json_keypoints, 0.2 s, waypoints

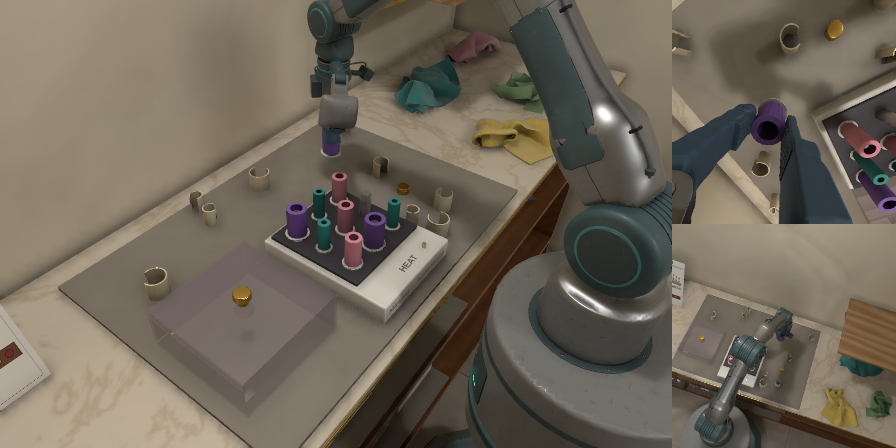R 543 -332 135, 1 -1 -100, -42 91 -1, 36. Camera 239 601 727, 23 -73 -65, -95 -31 1
{"arm": {"points": [542.2, -330.9, 255.1, 555.3, -357.2, 135.5, 531.7, -306.8, 134.8]}}

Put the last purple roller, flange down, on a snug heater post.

{"arm": {"points": [509.5, -291.7, 282.2, 519.6, -312.7, 162.2, 500.1, -271.2, 162.1]}}
